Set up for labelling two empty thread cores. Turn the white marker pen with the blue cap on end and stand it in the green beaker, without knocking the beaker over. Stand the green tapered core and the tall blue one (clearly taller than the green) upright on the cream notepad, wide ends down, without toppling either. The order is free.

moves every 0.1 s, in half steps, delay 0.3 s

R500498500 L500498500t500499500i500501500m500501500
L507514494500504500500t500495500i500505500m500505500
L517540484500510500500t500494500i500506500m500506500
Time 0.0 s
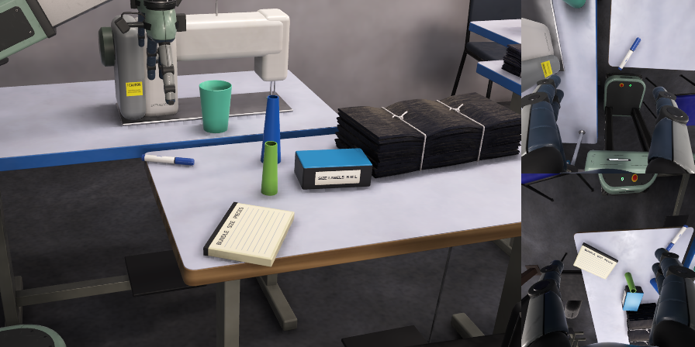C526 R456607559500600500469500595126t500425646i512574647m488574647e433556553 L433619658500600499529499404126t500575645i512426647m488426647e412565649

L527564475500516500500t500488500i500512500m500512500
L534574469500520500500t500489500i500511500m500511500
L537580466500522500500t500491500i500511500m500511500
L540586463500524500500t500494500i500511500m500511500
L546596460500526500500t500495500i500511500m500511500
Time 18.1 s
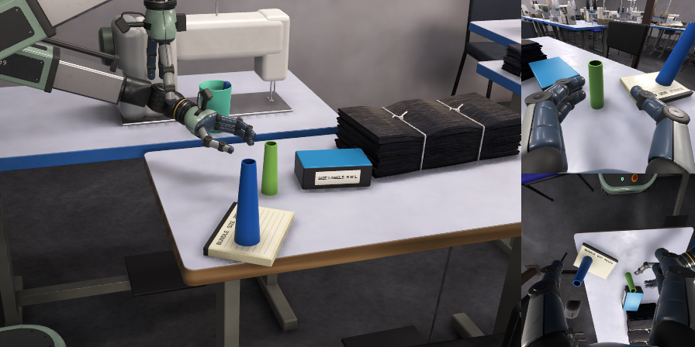C526 R456607559500600500469500595126t500425646i512574647m488574647e433556553 L491659610581523446445501417065t500542646i512460647m488459647e418636636

hold
hold
hold
L500498498
hold
L500498498
L500498498
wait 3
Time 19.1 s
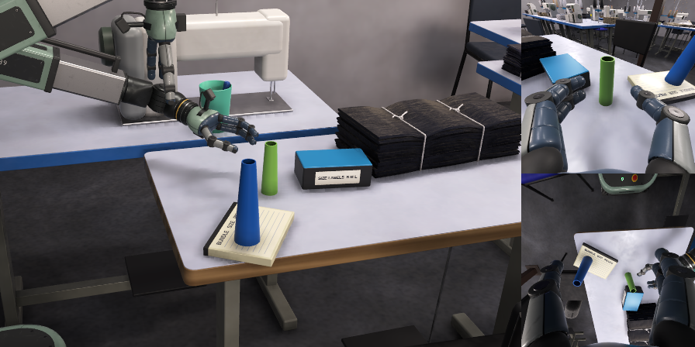C526 R456607559500600500469500595126t500425646i512574647m488574647e433556553 L493660613583524449447501415065t500542646i512460647m488459647e419637638

L525506484t500498500i500502500m500502500
L552512467t500494500i500504500m500504500
L570518458t500495500i500505500m500505500
L570518460i500503500m500503500
L558516467t500496500i500504500m500504500
L541514475t500489500i500512500m500512500
L523508486t500497500i500502500m500502500
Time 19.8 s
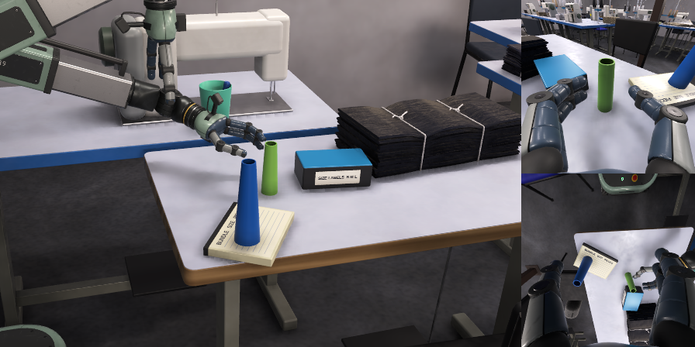C526 R456607559500600500469500595126t500425646i512574647m488574647e433556553 L499662609582524449447501415058t500538646i512462647m488462647e425639635

L511504493t500493499i500506499m500506499
Lt500495500i500505500m500505500
Lt500495500i500505500m500505500
Lt500496500i500504500m500504500
Lt500495500i500505500m500505500
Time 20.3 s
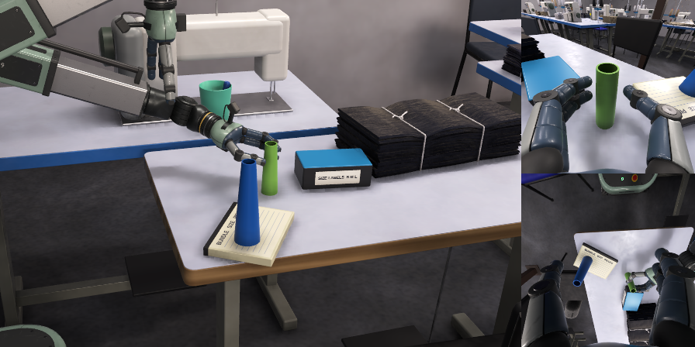C526 R456607559500600500469500595126t500425646i512574647m488574647e433556553 L507665604583524449447501415044t500531646i512469647m488469647e433642631

Lt500495500i500505500m500505500
Lt500495500i500505500m500505500
Lt500501500i500502500m500505500
Lt500496499i500503499m500503499
Lt500492497i500506498m500505498
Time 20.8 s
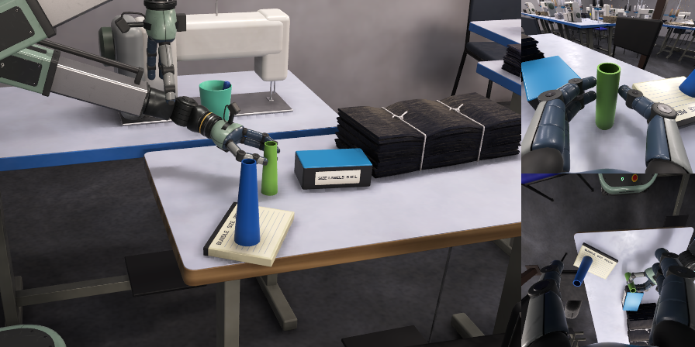C526 R456607559500600500469500595126t500425646i512574647m488574647e433556553 L507665604583524449447501415029t500523645i512477647m488476647e433642631

Lt500487496i500508498m500506498
Lm500507498
Li500508498m500508498
hold
Li500509497
